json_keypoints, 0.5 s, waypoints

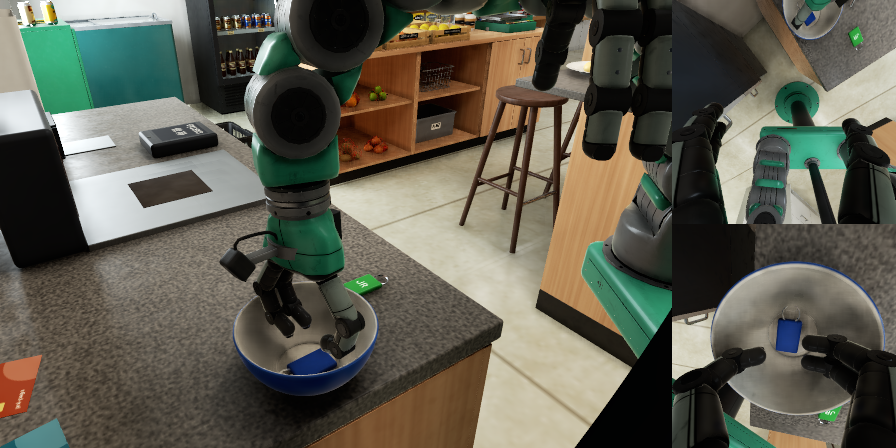R 593 92 49, -5 10 -99, 73 -68 -11, 34, tips 0 -27 130, 12 25 130, -12 25 131. L 407 158 320, 0 0 -100, -5 -100 0, 126, tips 0 75 145, 12 -74 147, -12 -74 147. Camera 542 475 397, 6 -88 -48, -100 -6 -1
{"right": {"points": [599.6, 79.9, 168.5, 573.4, 110.5, 52.3, 612.9, 73.6, 46.3], "thumb": [0.0, -26.5, 129.6], "index": [11.5, 25.2, 130.4], "middle": [-11.5, 24.7, 131.0]}, "left": {"points": [406.6, 158.2, 440.4, 402.7, 85.3, 320.4, 410.3, 231.2, 320.4], "thumb": [0.0, 75.2, 145.4], "index": [11.5, -74.1, 146.5], "middle": [-11.5, -74.1, 146.5]}}

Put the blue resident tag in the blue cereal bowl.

{"right": {"points": [599.7, 75.5, 213.6, 573.5, 105.7, 97.2, 613.3, 68.5, 91.5], "thumb": [0.0, -27.5, 129.6], "index": [11.5, 26.8, 130.3], "middle": [-11.5, 26.2, 131.0]}, "left": {"points": [406.3, 158.2, 440.3, 402.4, 85.2, 320.3, 409.9, 231.1, 320.3]}}
